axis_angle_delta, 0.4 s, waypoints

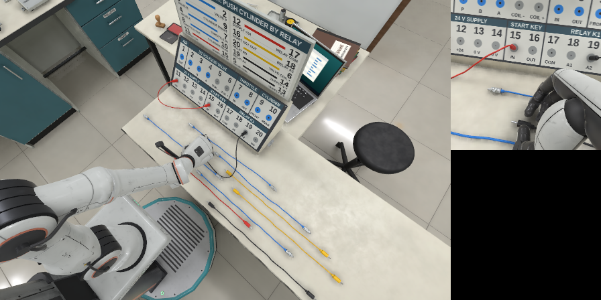R 530 101 11, 3 49 -87, 98 -17 -6, 8, tips 25 46 154, 25 88 157, 9 62 105, -14 57 93, -30 56 84. Base. Camera 382 -278 892, 24 26 -93, 64 -76 -5

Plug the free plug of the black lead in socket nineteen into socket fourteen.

position: 0.0 0.1 0.0; rotation: -0.94 0.17 -0.29 0.1; thumb: 0.0 0.1 0.0; index: 0.1 0.0 -0.1; middle: 0.0 0.0 0.0; ring: 0.0 0.0 0.0; little: 0.0 0.0 0.0
base: 0.0 0.0 0.0
